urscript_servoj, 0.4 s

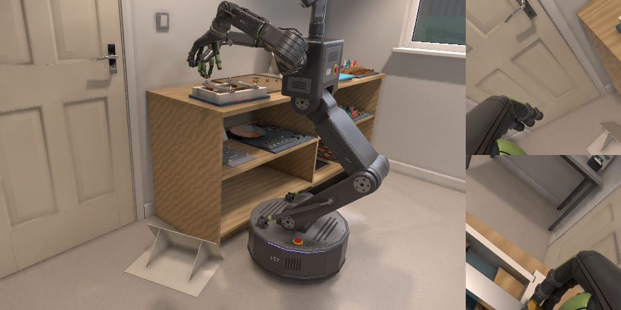R joints 94 10 -86 54 112 -66 -38, 585 38 935, -1 0 -100, 20 98 -1, 8, tips 15 33 124, 23 56 125, 6 56 125, -10 43 56, -22 42 51. L joints 67 121 -38 125 110 -72 15, 283 432 1056, 0 0 -100, -100 0 0, 96, tips 15 12 123, 21 -106 124, 4 -106 125, -13 -107 122, -28 -104 102. Torso joints 322. Base. Camera -586 1580 1254, 50 -78 -37, -83 -55 3
servoj([1.6336, 0.1777, -1.5010, 0.9381, 1.9615, -1.1553, -0.6634]) # right
rq_move(233) # right
set_thumb([0.015, 0.033, 0.124]) # right
set_index([0.023, 0.056, 0.125]) # right
set_middle([0.006, 0.056, 0.125]) # right
set_ring([-0.010, 0.043, 0.056]) # right
set_little([-0.022, 0.042, 0.051]) # right
servoj([1.1639, 2.1075, -0.6593, 2.1891, 1.9150, -1.2564, 0.2557]) # left
rq_move(0) # left
set_thumb([0.015, 0.012, 0.123]) # left
set_index([0.021, -0.106, 0.124]) # left
set_middle([0.004, -0.106, 0.125]) # left
set_ring([-0.013, -0.107, 0.122]) # left
set_little([-0.028, -0.104, 0.102]) # left
set_torso([0.322])
set_base([0.000, 0.000, 0.0000])

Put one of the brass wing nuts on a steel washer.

servoj([1.6214, 0.1260, -1.4728, 0.8276, 1.9951, -1.2386, -0.7887]) # right
rq_move(255) # right
set_thumb([0.015, 0.040, 0.122]) # right
set_index([0.023, 0.052, 0.124]) # right
set_middle([0.006, 0.052, 0.123]) # right
set_ring([-0.011, 0.042, 0.056]) # right
set_little([-0.022, 0.042, 0.052]) # right
set_base([0.000, 0.000, 0.0001])
